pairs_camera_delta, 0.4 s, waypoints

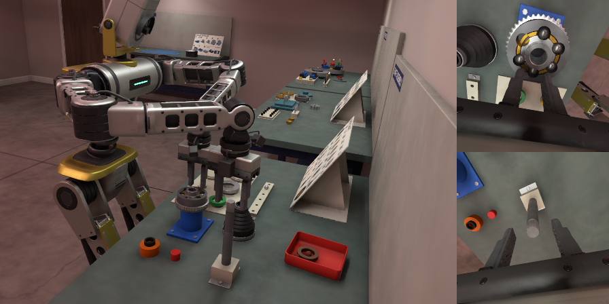R 6 114 873, -7 93 36, 87 23 -44, 56. L -94 92 1120, -7 93 36, -94 -18 28, 28. Base. Camera 632, 7 -93 -35

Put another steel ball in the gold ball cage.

R: position x=+0 y=+0 z=+0 | L: position x=+30 y=-31 z=+18 rotation rx=+0.8 ry=-10.6 rz=-4.5 grip=+12 | base forward=+0 left=+0 turn_left=+0.0
